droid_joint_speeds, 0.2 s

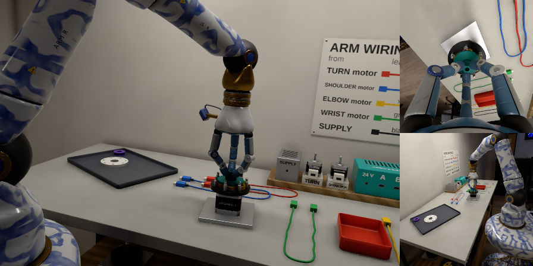R joints 58 22 -3 97 1 61 11, 288 -398 109, 0 0 -100, 31 -95 0, 12, tips 0 -12 146, 13 7 146, -13 7 146. Torso joints 485. Base. Camera -427 -305 346, 98 -2 -21, -1 -100 6

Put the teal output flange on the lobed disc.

[0.00, 0.01, 0.00, 0.00, 0.00, -0.01, 0.00, 0.93, 0.000, -0.045, 0.020, 0.055, 0.025, 0.025, -0.055, 0.026, 0.025, 0.000, 0.000, 0.000, 0.00]
